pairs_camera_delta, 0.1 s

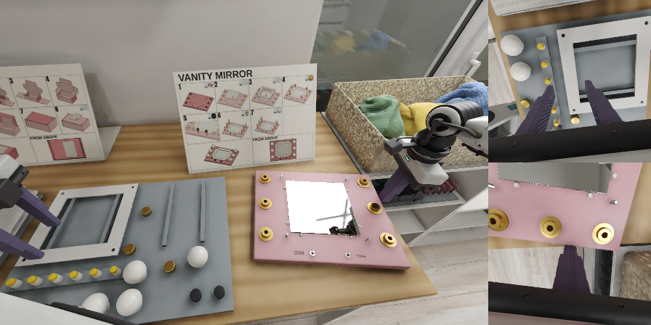R 392 96 582, -1 69 73, 7 -72 69, 0. L -398 147 413, 0 69 72, -12 -72 69, 56. Base. Camera 514, 0 -69 -73

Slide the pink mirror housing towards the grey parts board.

R: position x=-15 y=+2 z=+2 rotation rx=+0.0 ry=-1.8 rz=-0.4 grip=+3 | L: position x=+0 y=+0 z=+0
